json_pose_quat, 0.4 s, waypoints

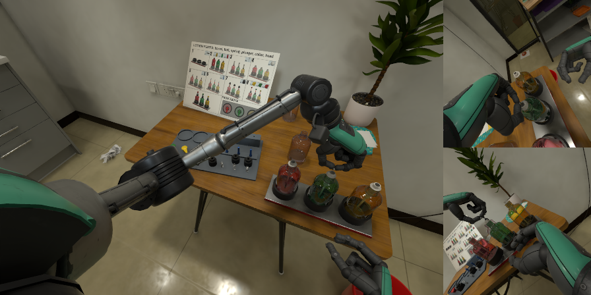R 376 -101 818, 53 84 -14, 84 -54 0, 15, tips 15 32 124, 23 61 125, 6 62 125, -10 40 66, -22 39 60. L 512 -52 911, 0 0 -100, -19 98 0, 0, tips 17 -37 106, 19 -52 108, 7 -44 66, -10 -42 59, -21 -41 53. Base. Head 27 39. Camera 128 39 1303, 61 35 -71, 45 -89 -5
{"right": {"position": [0.376, -0.101, 0.818], "rotation": [0.315, -0.662, -0.364, -0.574], "gripper": 0.015, "thumb": [0.015, 0.032, 0.124], "index": [0.023, 0.061, 0.125], "middle": [0.006, 0.062, 0.125], "ring": [-0.010, 0.040, 0.066], "little": [-0.022, 0.039, 0.060]}, "left": {"position": [0.512, -0.052, 0.911], "rotation": [0.000, -0.094, 0.996, 0.002], "gripper": 0.000, "thumb": [0.017, -0.037, 0.106], "index": [0.019, -0.052, 0.108], "middle": [0.007, -0.044, 0.066], "ring": [-0.010, -0.042, 0.059], "little": [-0.021, -0.041, 0.053]}, "base": [0.000, 0.000, 0.000], "head": [0.470, 0.679]}

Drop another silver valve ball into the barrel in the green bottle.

{"right": {"position": [0.376, -0.100, 0.818], "thumb": [0.015, 0.031, 0.124], "ring": [-0.010, 0.041, 0.066], "little": [-0.021, 0.039, 0.060]}, "left": {"position": [0.513, -0.054, 0.909], "rotation": [0.002, -0.099, 0.995, -0.001], "thumb": [0.018, -0.040, 0.105], "index": [0.019, -0.049, 0.107], "middle": [0.007, -0.044, 0.068], "ring": [-0.010, -0.041, 0.060], "little": [-0.022, -0.040, 0.054]}, "base": [0.000, 0.000, -0.001]}
